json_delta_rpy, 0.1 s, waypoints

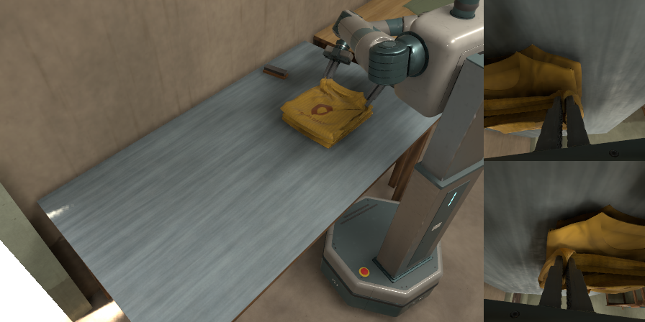R 565 29 70, -31 69 -65, -93 -35 7, 7. L 350 -34 70, -11 75 -65, -98 -20 -7, 7. Base. Camera -603 1087 1185, 61 -32 -73, -49 -87 -3

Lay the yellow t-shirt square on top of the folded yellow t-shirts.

{"right": {"position": {"x": 4.5, "y": 0.0, "z": 0.1}, "rotation": {"roll": -0.6, "pitch": -0.6, "yaw": 0.0}, "grip": 0.25}, "left": {"position": {"x": -4.0, "y": -1.7, "z": 0.2}, "rotation": {"roll": 0.4, "pitch": 0.3, "yaw": -0.2}, "grip": 0.25}, "base": {"forward": 0.0, "left": -0.1, "turn_left": 0.0}}
